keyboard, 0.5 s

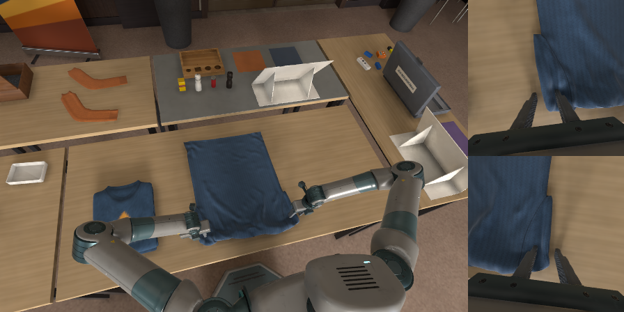R 405 1238 381, -8 100 -2, 97 8 23, 45. L -80 1238 265, 8 100 2, 97 -8 24, 46. Base. Camera 1253, 6 86 50, 100 -7 0

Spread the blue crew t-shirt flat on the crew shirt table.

R> d1 f1 x5 L> f1 x6
